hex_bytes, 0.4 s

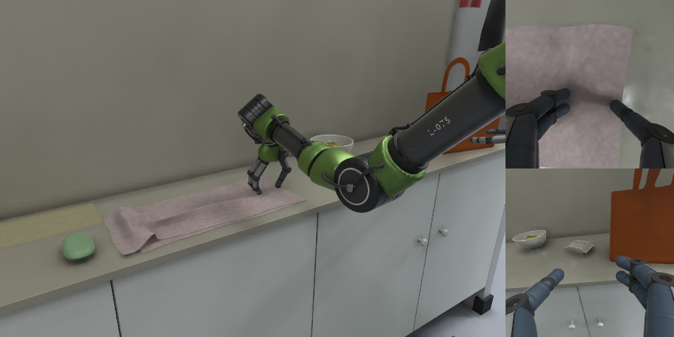R 709 324 1129, -51 24 83, 85 0 53, 72, tips 0 -45 145, 12 44 147, -12 44 147. L 37 417 990, -15 98 16, 85 4 52, 54, tips 0 37 145, 12 -35 147, -12 -35 146. Camera 436, 0 35 94, 100 1 0

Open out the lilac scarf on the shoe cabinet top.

8007FF8008008008006E88008008008008008008008008007FB7FA7F981E7F9807AE78007C17FF800848801800846801
